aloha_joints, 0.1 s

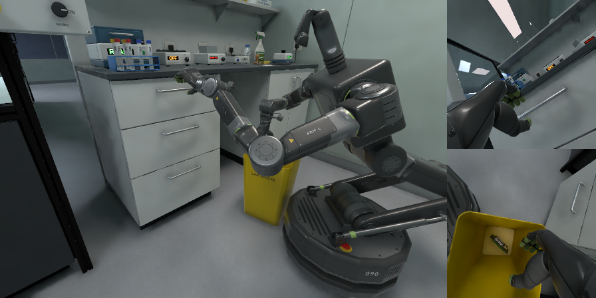R joints 37 67 -28 141 56 -94 24, 343 -289 485, -47 -34 -82, 70 42 -58, 64, tips 15 7 124, 21 87 126, 4 87 126, -13 87 122, -28 89 109. L joints 94 13 -48 89 34 -28 22, 749 -100 824, 58 -62 -53, -37 37 -85, 37, tips 15 -21 125, 21 -73 125, 4 -73 125, -12 -73 121, -28 -75 109. Torso joints 6. Camera 545 807 950, 4 -91 -42, -100 -5 1
[1.637, 0.229, -0.836, 1.559, 0.595, -0.486, 0.378, 0.38, 0.015, -0.021, 0.125, 0.021, -0.073, 0.125, 0.004, -0.073, 0.125, -0.012, -0.073, 0.121, -0.028, -0.075, 0.109, 0.639, 1.169, -0.495, 2.455, 0.977, -1.640, 0.411, 0.67, 0.015, 0.007, 0.124, 0.021, 0.087, 0.126, 0.004, 0.087, 0.126, -0.013, 0.087, 0.122, -0.028, 0.089, 0.109, 0.006]

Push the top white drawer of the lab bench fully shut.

done
